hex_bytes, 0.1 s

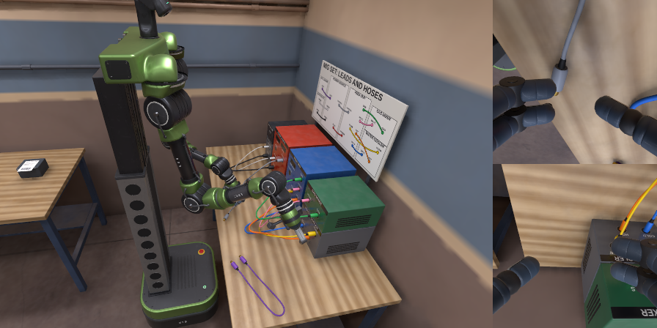R 217 750 652, 34 93 14, -38 0 92, 59, tips 0 -39 137, 12 38 138, -12 37 138. L -38 982 1039, -4 99 -16, 97 0 -22, 30, tips 0 25 129, 12 -23 131, -12 -23 131. Base. Camera 1061, 2 56 83, 100 -4 0

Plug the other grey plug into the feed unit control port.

8008008008008008008828008008008008008008008008007C57DA88F7FB7FB88FC23800800800800800800800800800800800800
